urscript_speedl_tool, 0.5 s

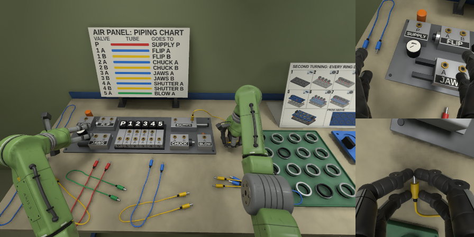R 226 623 457, -6 100 -2, -30 0 95, 0, tips 18 -9 145, 18 7 144, -18 12 146, -18 -12 146. L -419 523 426, -15 64 75, 98 0 20, 126, tips 18 74 147, 18 -74 147, -18 -74 147, -18 74 147. Base. Head 0 46. Camera 643, 0 72 70, 100 0 0

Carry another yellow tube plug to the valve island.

speedl(in_tool([0.032, -0.041, -0.008, -0.03, 0.05, 0.47]), a=5) # right
rq_move(254) # right
set_thumb([0.000, 0.000, 0.000]) # right
set_index([0.000, 0.000, 0.000]) # right
set_middle([0.000, 0.000, 0.000]) # right
set_ring([0.000, 0.000, 0.000]) # right
speedl(in_tool([0.000, 0.000, 0.000, 0.00, 0.00, 0.00]), a=5) # left
rq_move(0) # left
set_thumb([0.000, 0.000, 0.000]) # left
set_index([0.000, 0.000, 0.000]) # left
set_middle([0.000, 0.000, 0.000]) # left
set_ring([0.000, 0.000, 0.000]) # left
set_base([0.000, 0.000, 0.000])
set_head([0.00, 0.00])
